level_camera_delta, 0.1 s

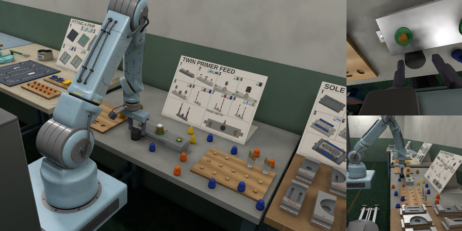R -129 616 1027, 0 100 0, 84 0 -55, 54. Base. Camera 662, 3 47 88, 100 -7 0

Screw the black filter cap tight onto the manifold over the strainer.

R500512500500500500500
